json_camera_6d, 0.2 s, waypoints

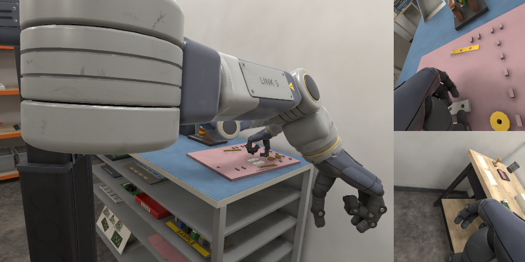R 243 152 463, -3 97 25, 100 4 -2, 49, tips 15 14 125, 24 79 126, 6 78 125, -10 40 66, -21 40 60. L 261 112 1193, -5 97 25, 83 17 -53, 13, tips 18 -27 106, 17 -67 108, 6 -44 74, -10 -40 66, -22 -39 60. Base. Camera 428, 4 -97 -25
{"right": {"position": [0.243, 0.152, 0.463], "rotation": [0.027, -0.245, 0.969, 0.999, 0.038, -0.018], "gripper": 0.049, "thumb": [0.015, 0.014, 0.125], "index": [0.024, 0.079, 0.126], "middle": [0.006, 0.078, 0.125], "ring": [-0.010, 0.040, 0.066], "little": [-0.021, 0.040, 0.060]}, "left": {"position": [0.261, 0.112, 1.193], "rotation": [0.553, -0.181, 0.813, 0.832, 0.175, -0.527], "gripper": 0.013, "thumb": [0.018, -0.027, 0.106], "index": [0.017, -0.067, 0.108], "middle": [0.006, -0.044, 0.074], "ring": [-0.010, -0.040, 0.066], "little": [-0.022, -0.039, 0.060]}, "base": [0.000, 0.000, 0.000]}

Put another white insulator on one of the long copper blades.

{"right": {"position": [0.243, 0.151, 0.464], "rotation": [0.025, -0.246, 0.969, 0.999, 0.036, -0.016], "gripper": 0.049, "thumb": [0.015, 0.014, 0.124], "index": [0.024, 0.079, 0.126], "middle": [0.006, 0.078, 0.125], "ring": [-0.010, 0.040, 0.066], "little": [-0.022, 0.040, 0.059]}, "left": {"position": [0.262, 0.134, 1.205], "rotation": [0.554, -0.184, 0.812, 0.831, 0.174, -0.528], "gripper": 0.012, "thumb": [0.017, -0.028, 0.106], "index": [0.017, -0.066, 0.108], "middle": [0.006, -0.044, 0.073], "ring": [-0.010, -0.041, 0.065], "little": [-0.021, -0.039, 0.059]}, "base": [0.000, 0.000, 0.000]}
